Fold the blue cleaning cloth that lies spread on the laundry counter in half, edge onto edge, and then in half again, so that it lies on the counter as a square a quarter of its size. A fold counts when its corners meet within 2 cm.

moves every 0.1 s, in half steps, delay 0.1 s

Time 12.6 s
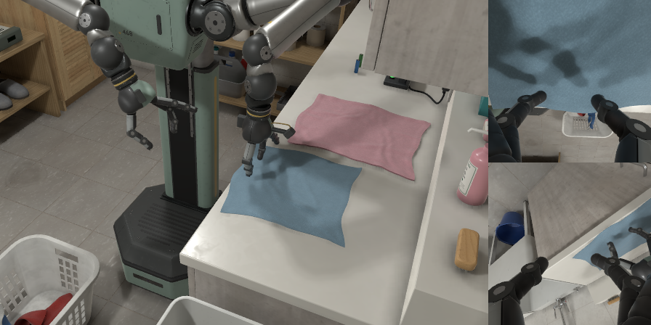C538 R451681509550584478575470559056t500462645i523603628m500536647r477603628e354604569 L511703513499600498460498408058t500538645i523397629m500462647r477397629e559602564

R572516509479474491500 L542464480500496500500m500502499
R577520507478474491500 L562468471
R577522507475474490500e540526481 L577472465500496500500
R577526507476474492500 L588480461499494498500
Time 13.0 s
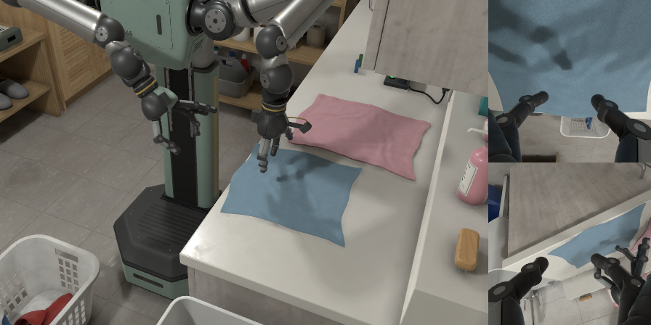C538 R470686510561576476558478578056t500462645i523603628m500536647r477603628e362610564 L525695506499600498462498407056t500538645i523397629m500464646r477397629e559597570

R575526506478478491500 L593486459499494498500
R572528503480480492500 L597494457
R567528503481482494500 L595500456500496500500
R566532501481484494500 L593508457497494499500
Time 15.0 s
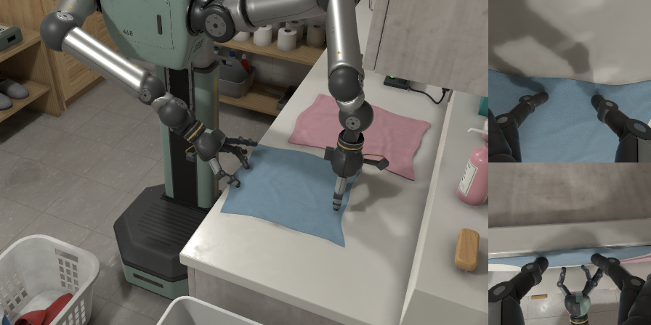C538 R500709507574563475533499594056t500462645i523603628m500536647r477603628e384635558 L564708487499600498468498405056t500538645i523397629m500464646r477397629e558605559

hold
Lm500499501
Rt500502501 Lm500498502
Rt500503501 Lt500498500m500500501
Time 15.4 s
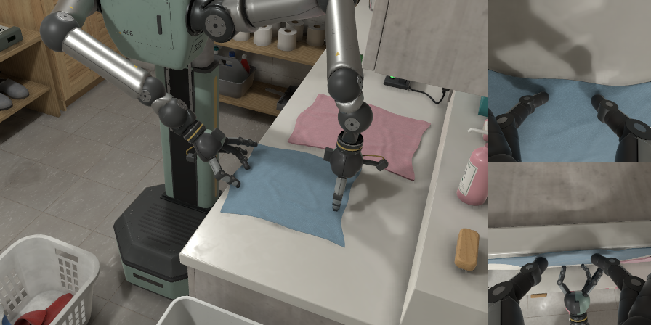C538 R500709507574562474533500595056t500462645i523603628m500536647r477603628e384635558 L564709487500600499468499405055t500538645i523397629m500465646r477397629e558606558

R499508503 Lt500495500m500504501
R499508503501500502500e502516499
Lt500495500m500504501
Rt500501500 Lt500495500m500504501
Rt500500499m500500499 Lt500495500m500504501
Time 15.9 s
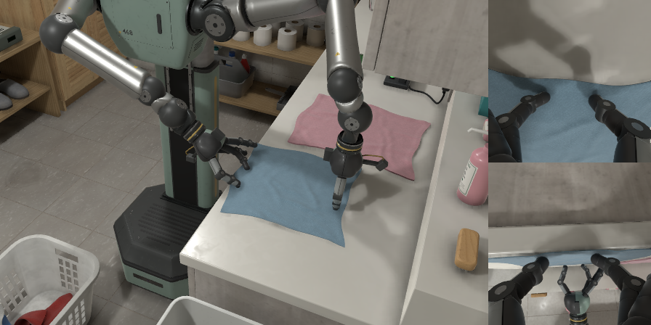C538 R500709507574562473533501594055t500463645i523603628m500536647r477603628e384637558 L564709488500600499468499405049t500533645i523397629m500467646r477397629e558606558

Rt500499499 Lt500495500m500504501
Rt500499498 Lt500495500m500504501
Rt500498499 Lt500495500m500504501
Lt500495500m500504501
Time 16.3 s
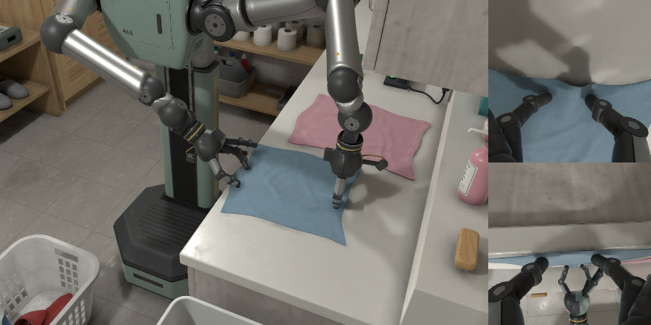C538 R500710507574562474533501594056t500462644i523603628m500536646r477603628e384637558 L564709488500600499468499405040t500528645i523397629m500470646r477397629e558606558

Lt500495500m500504501
Lt500495500m500504501
R497506503503500501500t500512502m500494502 Lt500495500m500504501
Rm500495502 Lt500495500m500504501
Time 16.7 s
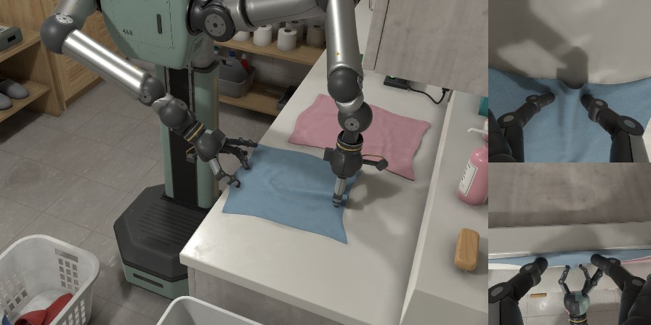C538 R501710507574562474532501595056t500462644i523603628m500535646r477603628e384637558 L564709488500600499468499405031t500523645i523397629m500474646r477397629e558606558

Lt500495500m500504501
Rt500507501m500498501 Lt500495500m500504501
Rt500504500m501501501 Lt500495500m500504501
Rt500502500m501502502 Lt500495500m500504500
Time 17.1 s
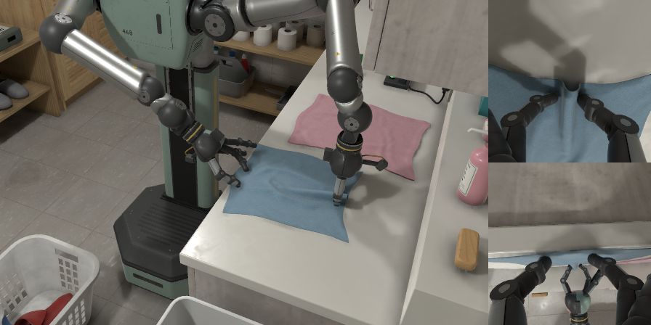C538 R500709506574562473533501594047t500467646i523603628m500532648r477603628e383637558 L564709487500600498468498405021t500518645i523397629m500479646r477397629e558606558

Rt500502500m501504502 Lt500495500m500504500
Lt500495500m500504500
Lt500495500m500504501
Lt500495500m500503501
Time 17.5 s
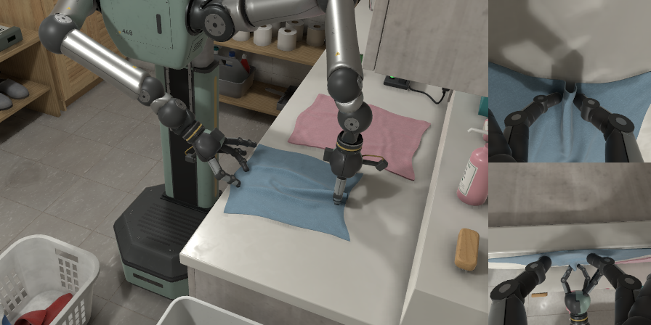C538 R500709506574562474533501594047t500466647i523603628m500531649r477603628e383637558 L564709487499600498468498405012t500513645i523397629m500483646r477397629e558606558

Lt500496500m500503501
Lt500496500m500504500
Lt500496500m500504500
Lt500496500m500504500
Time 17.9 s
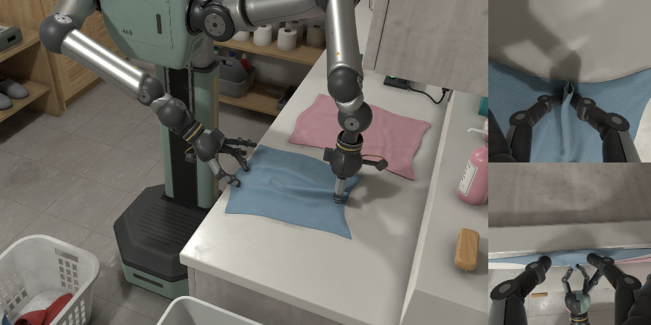C538 R500709506574562474533501594047t500466647i523603628m500531649r477603628e383637558 L564709487499600498468498405001t500507644i523397629m500488646r477397629e559606558

Lt500496501
Lt500501500m500504500
Lt500496498i500501501m500506498r500501501
Lt500488493i500504504m500519491r500504504
Lt500480489i500506505m500529484r500506505
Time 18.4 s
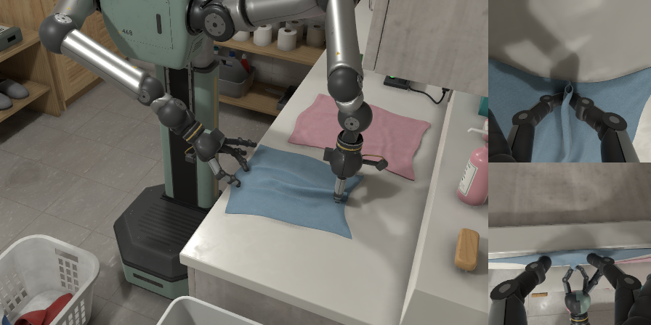C538 R500709506574562474533501594047t500466647i523603628m500531649r477603628e383637558 L564709487499600498468498405000t500506645i523398630m500490646r477398630e559606558

Lt500478487i500506505m500532481r500506505
Li500506505r500506505
Li500506505r500506505
Lt500478488i500507505r500507505
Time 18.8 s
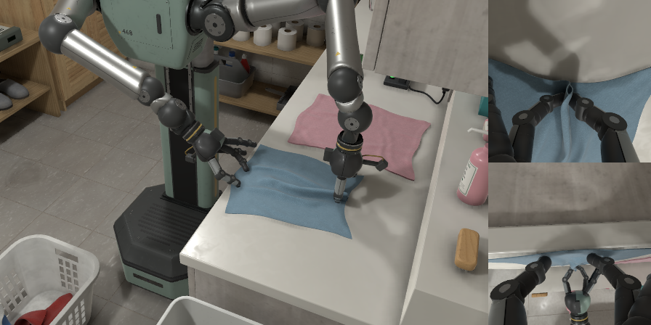C538 R500709506574562474533501594047t500466647i523603628m500531649r477603628e383637558 L564709487499600498468498405000t500506644i523404635m500490646r477404635e559606558

hold
hold
Li500504503r500504503
Li500505503r500505503
Li500504502r500504502
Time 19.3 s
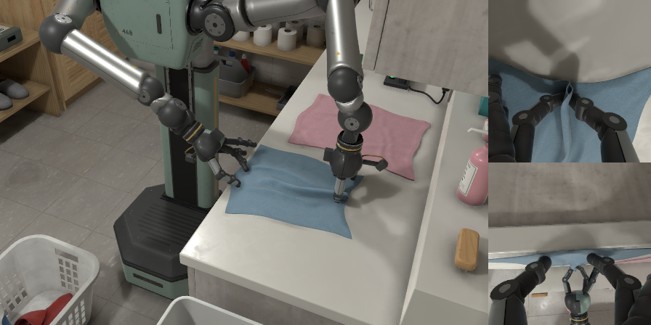C538 R500709506574562474533501594047t500466647i523603628m500531649r477603628e383637558 L564709487499600498468498405000t500506645i523412640m500490646r477412640e559606558

Li500501500r500501500
Li500501500r500501500
Li500503502r500503502
Li500505502r500505502
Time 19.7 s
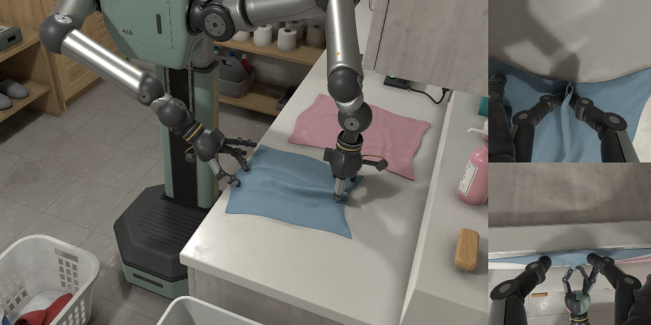C538 R500709506574562474533501594047t500466647i523603628m500531649r477603628e383637558 L564709487499600498468498405000t500506645i523416642m500490646r477416642e559606558

hold
Li500502501r500502501
Li500503501r500503501
hold
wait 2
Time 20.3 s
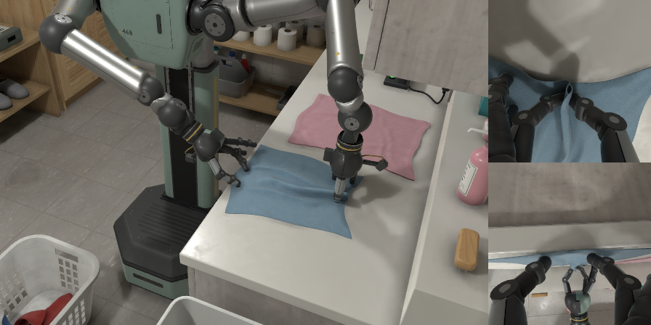C538 R500709506574562474533501594047t500466647i523603628m500531649r477603628e383637558 L564709487499600498468498405000t500506645i523422645m500490646r477422645e559606558

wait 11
R503506507
R503504507
hold
Rt500505500
Rt500507501
Rt500508501
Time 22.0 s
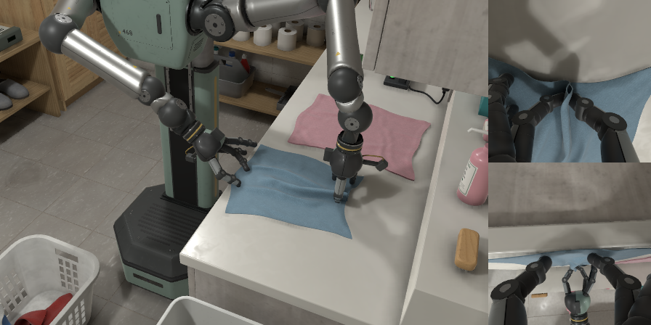C538 R500709506574562474533500594046t500468647i523603628m500532650r477603628e383636558 L564709487499600498468498405000t500506645i523422645m500490646r477422645e559606558

Rm500502501
Rt500505500m500498500
Rt500506500m500498501
Rm500497501
Rt500504500
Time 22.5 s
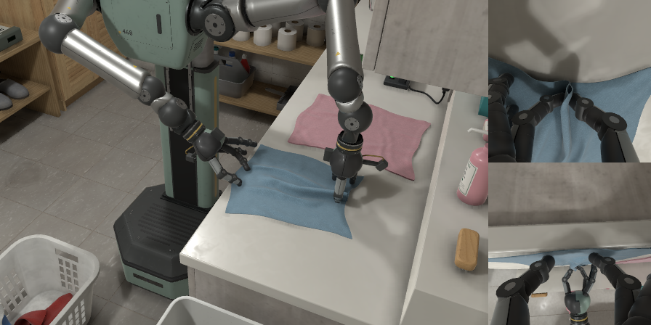C538 R500709506574562474533501594043t500472648i523603628m500533651r477603628e383636558 L564709487499600498468498405000t500506645i523422645m500490646r477422645e559606558

Rt500519496m500488498
Rm500487498
Rm500490498
R500504504t500505499m500501500
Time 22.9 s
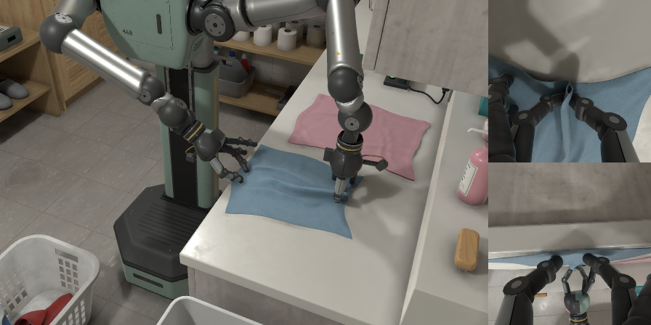C538 R500709507574562475532500595019t500487645i523603628m500523649r477603628e384637558 L564709487499600498468498405000t500506645i523422645m500490646r477422645e559606558

Rt500507497m500495499
Rm500495499
hold
Rt500503499
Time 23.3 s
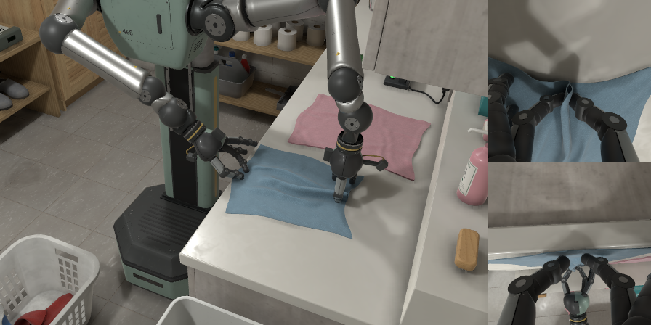C538 R501709507574562475532500595012t500492643i523603628m500523649r477603628e384637558 L564709487499600498468498405000t500506645i523422645m500490646r477422645e559606558

hold
hold
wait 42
R496488501 L501498504
R496472501501500502500 L501490504
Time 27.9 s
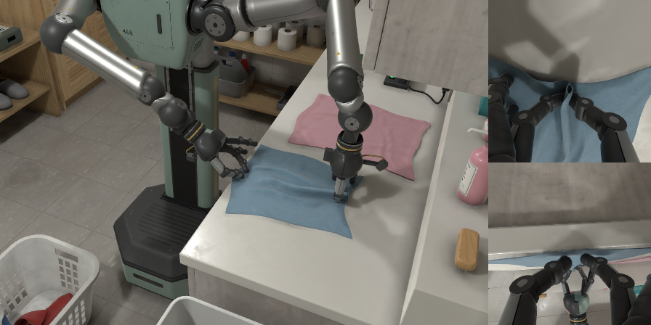C538 R500709507574563475532500595008t500494642i523603628m500520648r477603628e383636558 L564709487499600498468498405000t500506645i523422645m500490646r477422645e559606558

R499462503 L500484504
R499464503500502500500m500498500 L498480505
R498476505m500499500 L498486505
hold
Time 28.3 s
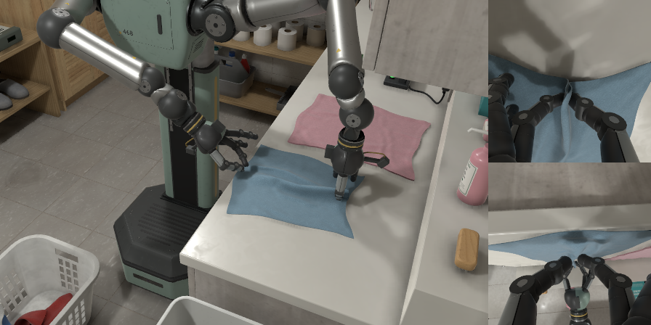C538 R500702507574563475533499594006t500494642i523603628m500518648r477603628e382632558 L564706487499600498468498405000t500506645i523422645m500490646r477423645e558604559

L499498503
R500498500
hold
hold
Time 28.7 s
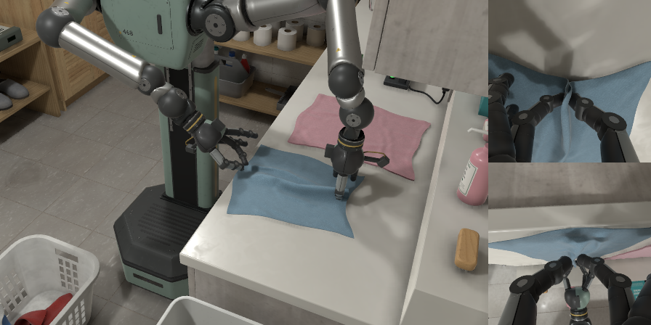C538 R500702507574563475533499594006t500494642i523603628m500518648r477603628e382632558 L564706487499600498468498405000t500506645i523422645m500490646r477423645e558604559

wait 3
Rt500498501m500502500
Rt500483507m500514503
Rt500458509m500534503
Rt500443504i500500501m500547499r500500501
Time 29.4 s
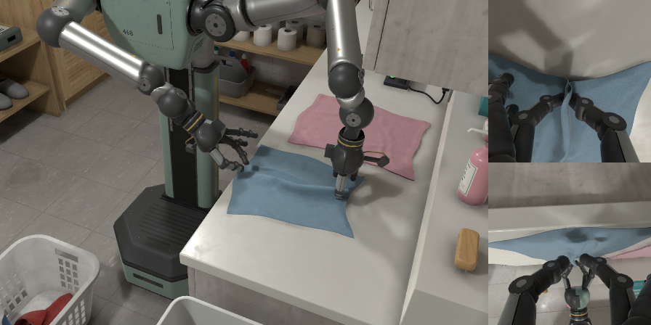C538 R500702507574563475533499594021t500487646i523603628m500525650r477603628e382632558 L564706487499600498468498405000t500506645i523422645m500490646r477423645e558604559

Rt500448498m500543495
Rt500465494
Rt500480495
Rt500487496m500504499
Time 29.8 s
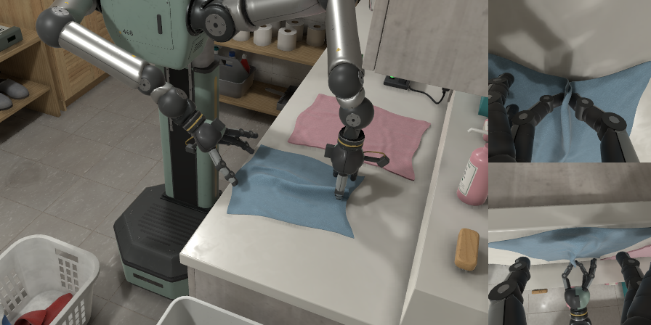C538 R500702507574563475533499594124t500431647i523603629m500573647r477603629e382632558 L564706487499600498468498405000t500506645i523422645m500490646r477423645e558604559

Rt500492497
Rt500496498
Rt500500499
hold
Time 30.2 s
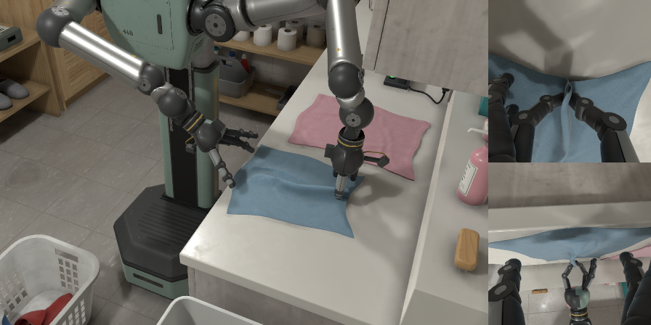C538 R500702507574563475533499594126t500425645i523603629m500574647r477603629e382632558 L564706487499600498468498405000t500506645i523422645m500490646r477423645e558604559

hold
R499500503t500503500m500497500
Rt500506500m500493500
R500500504t500509500m500490500
R500500504t500510500m500490500
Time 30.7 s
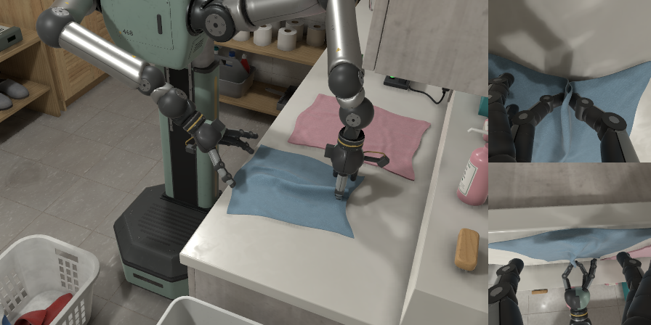C538 R500702507574563475533499594122t500429645i523603629m500569647r477603629e382632558 L564706487499600498468498405000t500506645i523422645m500490646r477423645e558604559

R501502502t500510500m500490500
Rt500508500m500490500
R499500503t500507500m500489500
R500500504t500506500m500489500
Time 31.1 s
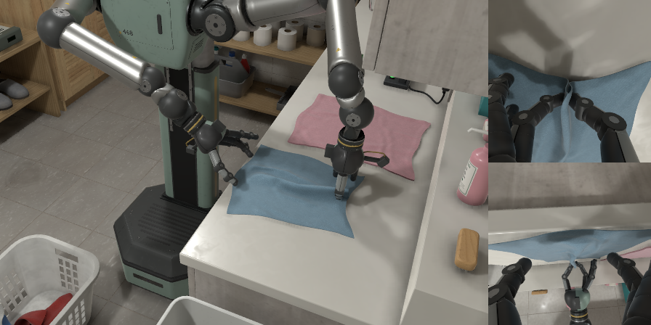C538 R501703507574563475533499594096t500441646i523603629m500554647r477603629e383633558 L564706487499600498468498405000t500506645i523422645m500490646r477423645e558604559

R500502504t500506499m500489499
R499502503499500498500t500507499m500489499
Rt500508500m500489500
R499500503t500508500m500495500
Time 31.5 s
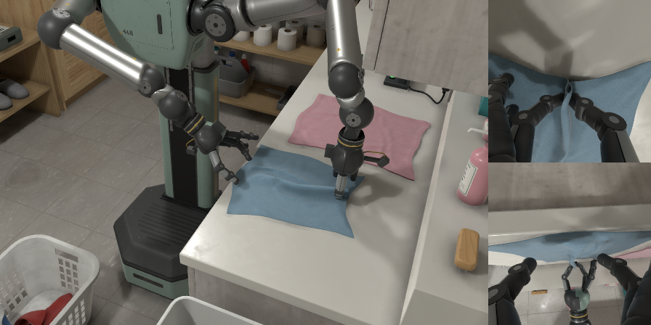C538 R501704507574562474533499594078t500447645i523603629m500543646r477603629e383633558 L564706487499600498468498405000t500506645i523422645m500490646r477423645e558604559

Rt500509500m500495500
R501502504t500509500m500497500
Rt500509500
R499502503t500499500m500496500
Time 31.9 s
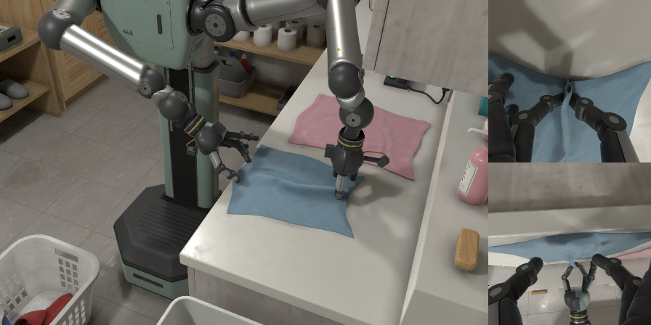C538 R501704507574562475533499594063t500456645i523603629m500537646r477603629e383634558 L564706487499600498468498405000t500506645i523422645m500490646r477423645e558604559

Rt500507499i500497503m500485497r500497503
R499500503t500502500i500499500m500500501r500499500
R501500502m500500501
Rt500502500i500501499m500507501r500501499
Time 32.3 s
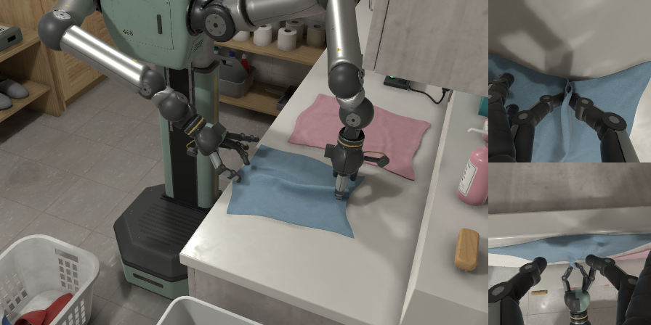C538 R501705507574562474533499594054t500460645i523600632m500532647r477600632e383634558 L564706487499600498468498405000t500506645i523422645m500490646r477423645e558604559

R499500503i500504496m500504500r500504496
R499500503i500504496r500504496
R499500503499500498500i500504496r500504496
R499502503
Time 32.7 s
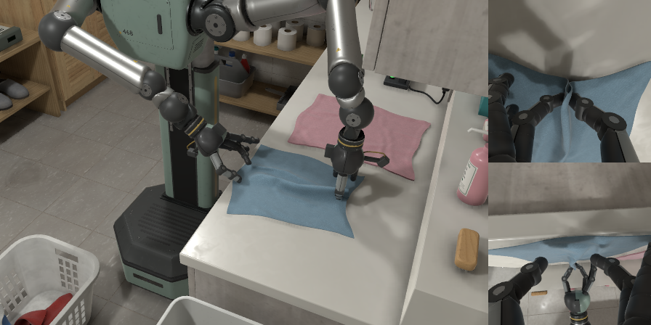C538 R501705507574562474533499594056t500462645i523599632m500536647r477599632e383635558 L564706487499600498468498405000t500506645i523422645m500490646r477423645e558604559

R499508503
R499514503
R500520504
R500520504
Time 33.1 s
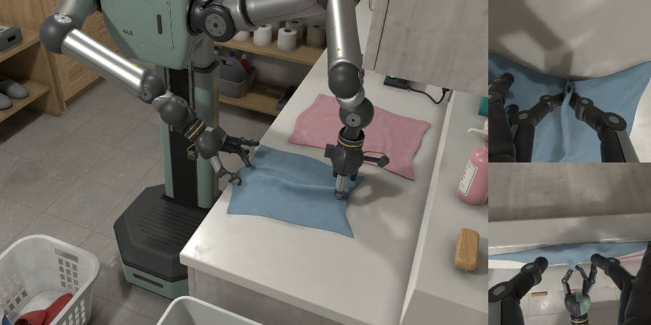C538 R501709507574562474533499594056t500462645i523600632m500536647r477600632e383637558 L564706487499600498468498405000t500506645i523422645m500490646r477423645e558604559

R499512503
Ri500505495
hold
Ri500504496
Rt500502500i500502498m500498500r500503497
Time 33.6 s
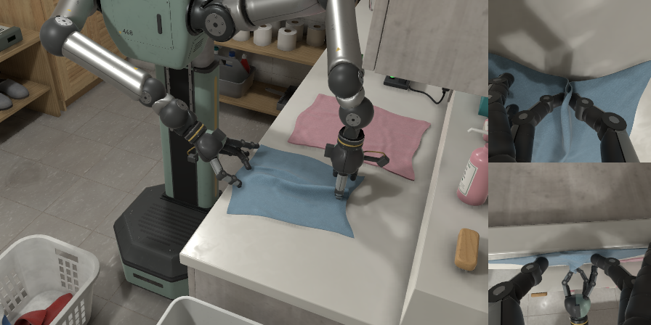C538 R501709507575561474533500594055t500463645i523601631m500536647r477600632e383638558 L564706487499600498468498405000t500506645i523422645m500490646r477423645e558604559

Rt500505500m500495500
R500508504
Rm500495500
Rt500505500m500495500
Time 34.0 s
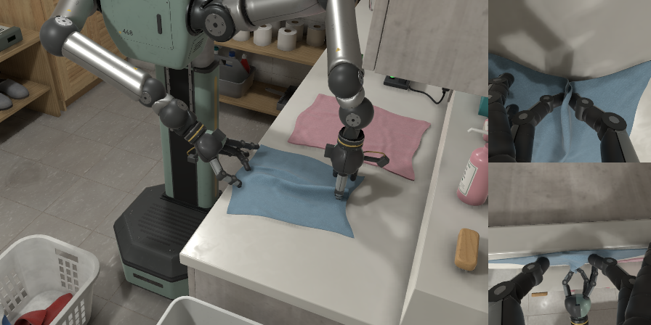C538 R501709506575561473533500594050t500464645i523600631m500532647r477599632e383638558 L564706487499600498468498405000t500506645i523422645m500490646r477423645e558604559

Rm500495500
R500508506m500495500
Rt500505500m500495500
Rm500495500
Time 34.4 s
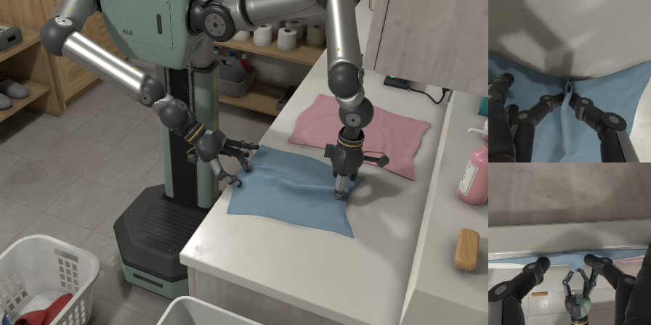C538 R501709506575561473533501594043t500465645i523600631m500525647r477599632e383638558 L564706487499600498468498405000t500506645i523422645m500490646r477423645e558604559

Rt500505500m500495500
Rm500495500
Rt500505500m500495500
Rm500495500
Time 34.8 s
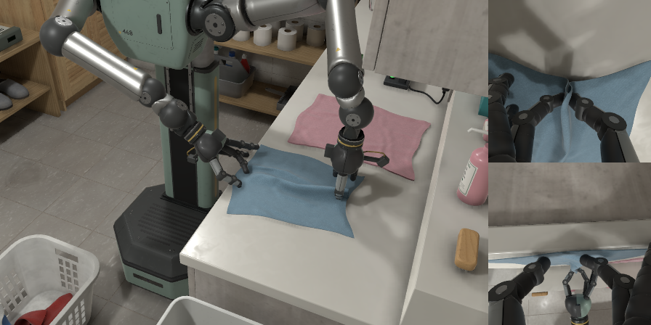C538 R501709506575561473533501594036t500465645i523600631m500520647r477599632e383638558 L564706487499600498468498405000t500506645i523422645m500490646r477423645e558604559

Rt500505500m500495500
Rt500501500m500495500
Rm500495500
R501508508m500495500
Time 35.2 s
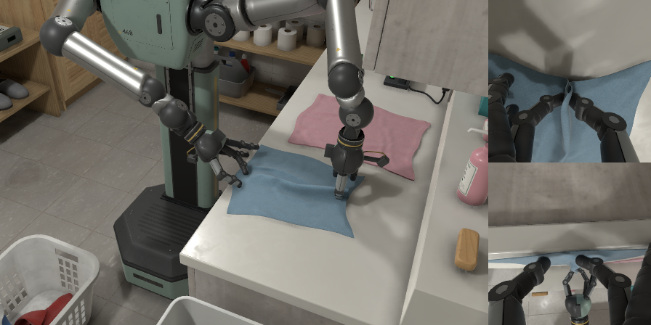C538 R501709506575561473533501594031t500465645i523600631m500514647r477599632e383638558 L564706487499600498468498405000t500506645i523422645m500490646r477423645e558604559

Rt500501500m500495500
Rt500501500m500495500
Rm500495500
Rt500501500m500494500
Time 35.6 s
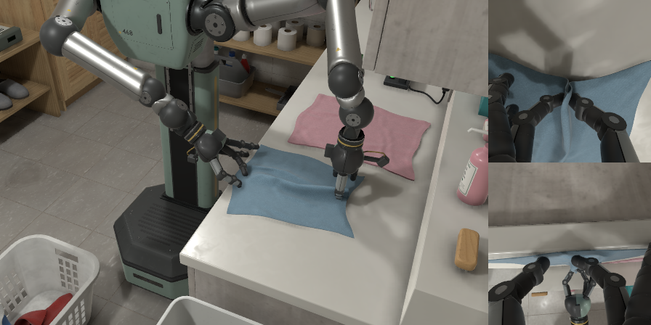C538 R501709506575561473533501594026t500464645i523600632m500508647r477599632e383638557 L564706487499600498468498405000t500506645i523422645m500490646r477423645e558604559

Rm500494500
Rm500494500
Rt500504499m500494497
Rt500514497i500500499m500483490r500501499
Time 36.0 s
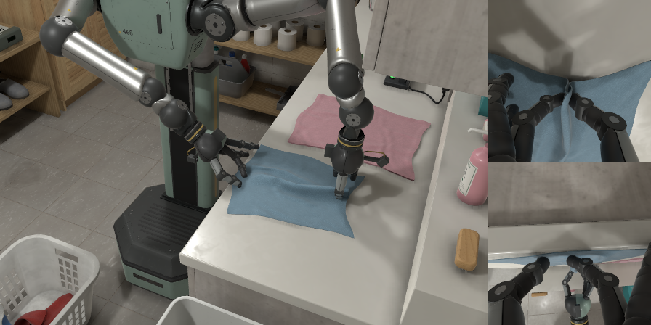C538 R501709506575561473533501594019t500464645i523600632m500502647r477599632e383638558 L564706487499600498468498405000t500506645i523422645m500490646r477423645e558604559

Rt500523494i500497503m500474482r500498502
Rt500525493i500494505m500475482r500495504
Rt500520494i500492506m500485490r500494504
Rt500518495i500492506m500487493r500494504
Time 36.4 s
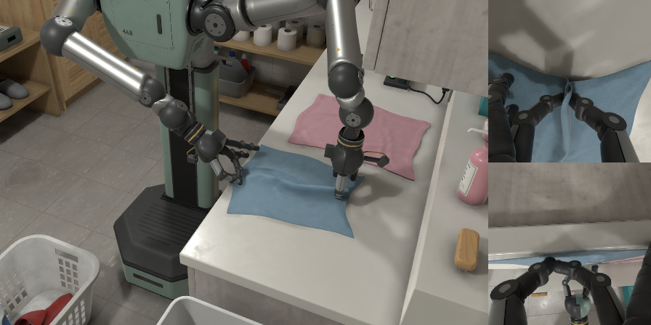C538 R501710506575561474533500594000t500474643i523598634m500486637r477592637e383638558 L564706487499600498468498405000t500506645i523422645m500490646r477423645e558604559

Rm500487492r500494504
Rt500518494m500486490r500493504
Rt500519494m500486490r500493504
hold
Rr500495503
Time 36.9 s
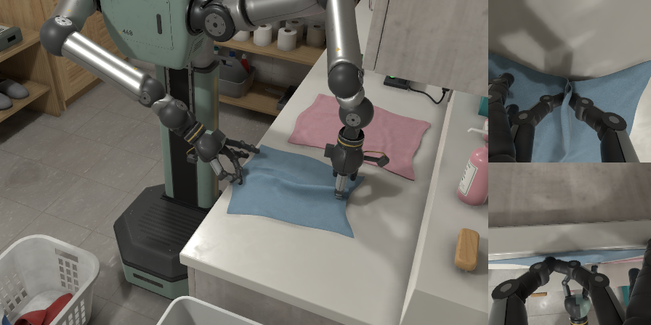C538 R501710506575561474533500595000t500474644i523597634m500486638r477585642e383638558 L564706487499600498468498405000t500506645i523422645m500490646r477423645e558604559

Rr500495502
R499498503500500500500
hold
Rt500519493i500493505r500498501
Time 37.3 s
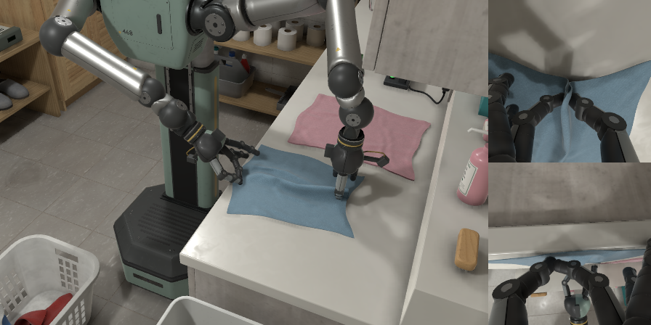C538 R501709507575561474532501595000t500475644i523595635m500486639r477579644e383638557 L564706487499600498468498405000t500506645i523422645m500490646r477423645e558605559

Rm500489490
Rt500518493m500491490
Rt500511496i500493505m500498496r500493503
Rt500503499m500506502r500493503
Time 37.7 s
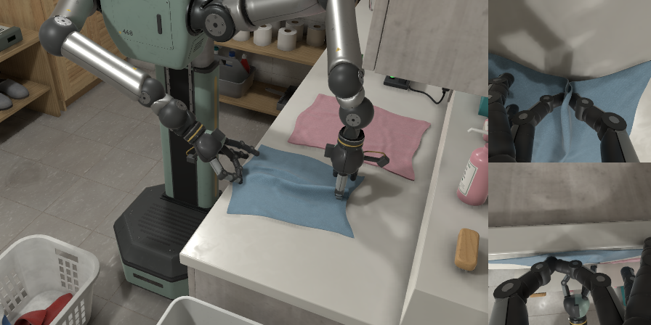C538 R501709507575561475532500595000t500477643i523594636m500488638r477577646e383638557 L564706487499600498468498405000t500506645i523422645m500490646r477423645e558604559

Rt500495501m500514507r500493502
Ri500495504r500504498
Ri500498501m500509505r500511495
Rt500505499i500500499m500492496r500515493
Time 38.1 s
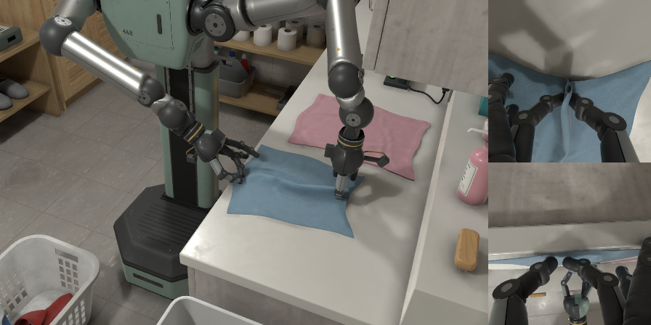C538 R501709507575561475532500595009t500474644i523593637m500501644r477576646e383638558 L564706487499600498468498405000t500506645i523422645m500490646r477423645e558604559

Rt500515495i500499500m500479486r500510495
Rt500519493i500498501m500475483r500502499
Ri500497502m500484488r500496502
Rt500507497i500493505m500492495r500493504
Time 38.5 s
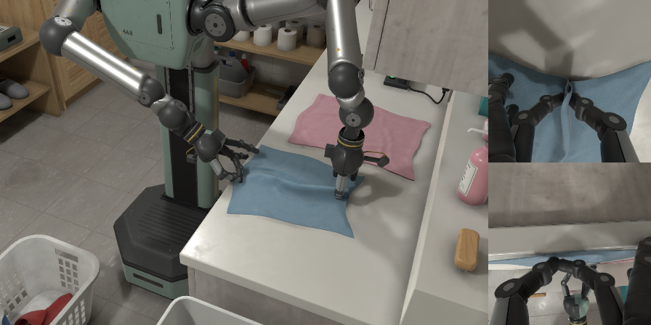C538 R501710507575561475532500595000t500479642i523593637m500491639r477584642e383638558 L564706487499600498468498405000t500506645i523422645m500490646r477423645e558604559

Rt500500499i500491506m500501501r500493503
Rt500493502m500510506r500493503
Rt500493502i500497502m500511505r500498501
Ri500499500m500508504r500506497
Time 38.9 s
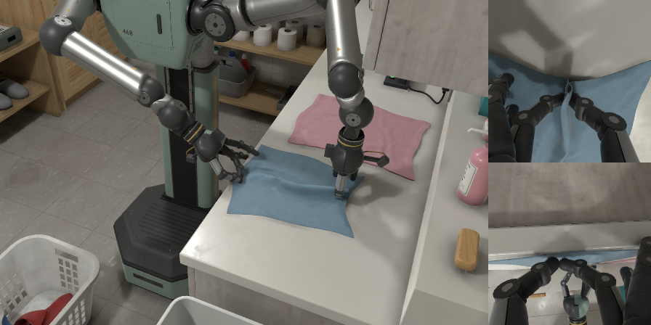C538 R501710507575561475531500595001t500476643i523592638m500496642r477576645e383638557 L564706487499600498468498405000t500506645i523422645m500490646r477423645e558604559

Rt500504499i500501499m500493496r500511495
Rt500514495i500499500m500479487r500508496
Rt500518493i500494504m500476483r500501500
R501498502m500484488r500496502
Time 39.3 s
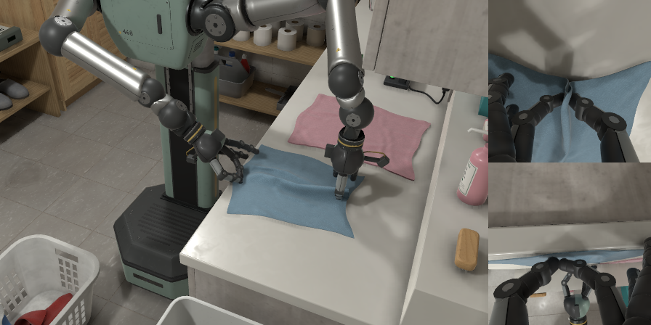C538 R501710507575561475532500595000t500479642i523594636m500491639r477585641e383638557 L564706487499600498468498405000t500506645i523422645m500490646r477423645e558604559

Rt500507498m500492496r500493504
Rt500500501m500501501r500493503
Rt500493502i500493504m500510505r500493503
Rt500493502m500510505r500498500
